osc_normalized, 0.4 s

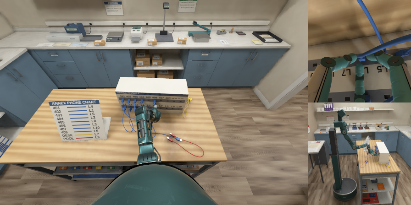R 637 -5 76, 76 -8 -64, 48 74 47, 21, tips 0 -16 153, 22 13 152, -14 8 152. Base. Head 0 50. Camera 108 0 807, 64 0 -77, 0 -100 0

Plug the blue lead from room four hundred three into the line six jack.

[-0.024, 0.007, -0.008, 0.000, 0.000, 0.000, 0.70, 0.000, 0.000, 0.000, 0.000, 0.000, 0.000, 0.000, 0.000, 0.000, 0.000, 0.000, 0.000, 0.000, 0.000]
